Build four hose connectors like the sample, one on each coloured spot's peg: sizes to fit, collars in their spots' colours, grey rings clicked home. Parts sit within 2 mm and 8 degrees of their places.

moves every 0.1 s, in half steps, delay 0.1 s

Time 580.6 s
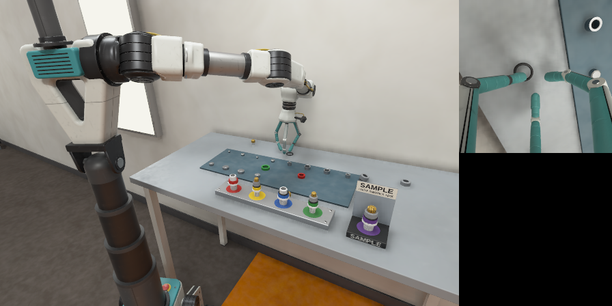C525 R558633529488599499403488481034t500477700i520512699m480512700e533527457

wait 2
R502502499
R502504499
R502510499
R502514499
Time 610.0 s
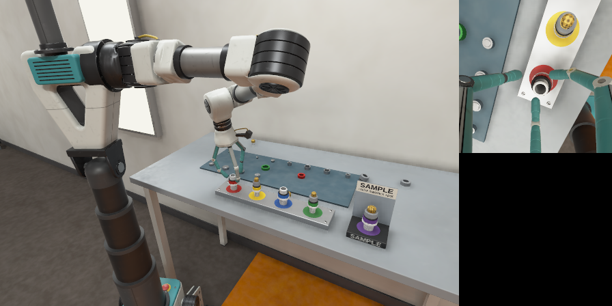C525 R500621457508599510430513430050t500469699i527516700m473516700e524514378

R516472514493500508500
R531468524491500509500
R551468541491500509500
R571472557490500512500e523508540
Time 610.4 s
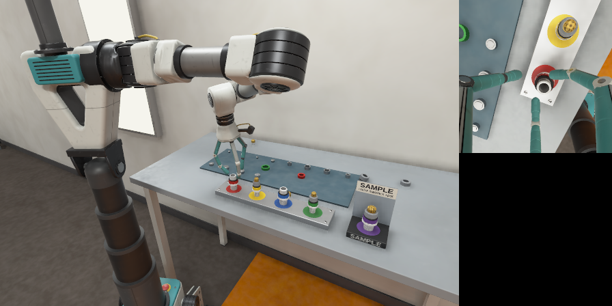C525 R501618458505600507429509430050t500469699i527516700m473516700e524514379

R589482566490500512500e528512553
R600494569492500511500e529512564
R604504569493500508500e531508567
R604508569495500507500t500502500i499499500m502499500e530506570
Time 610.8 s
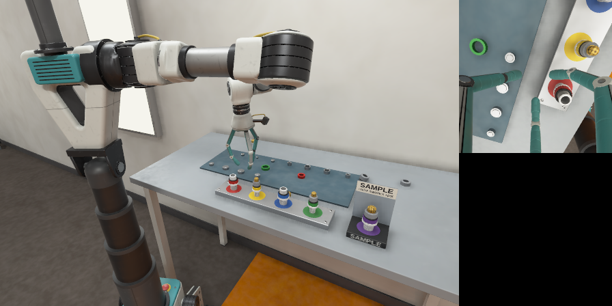C525 R513614468498600501429499430050t500469699i527516700m473516700e528515387

R603508568496500505500t500504500i495496499m505497499e527506567
R604508565t500501500i499499500m502499500
R607508561
R609508560
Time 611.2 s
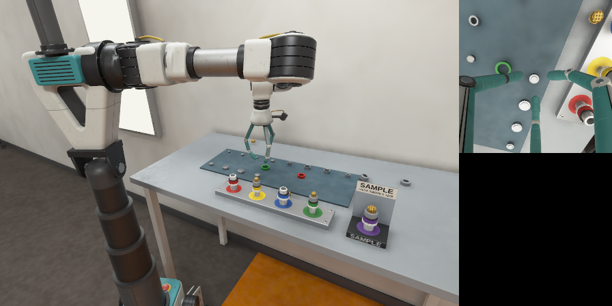C525 R530615479495600498429494430043t500472699i524514699m476514699e533516398

R610510562m499500500
R611512564
R611514564
R609512560
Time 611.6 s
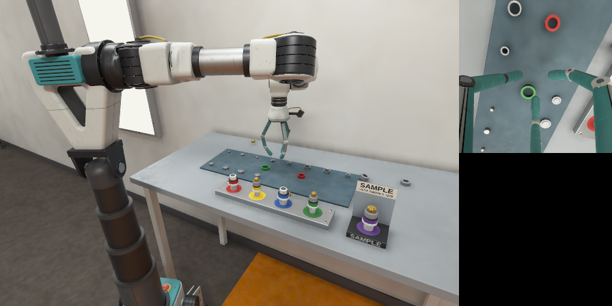C525 R547617489494600497429494430046t500470699i525515699m475515699e536516409

R601510558
R592506553
R577506548
R563506539
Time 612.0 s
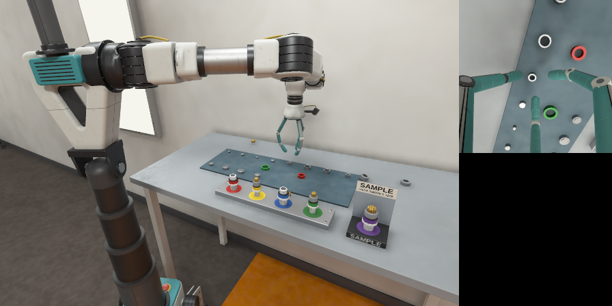C525 R564619499494600497429494430046t500470699i526515699m475515699e538517422

R546506528e502498546
R533502519
hold
R508500503
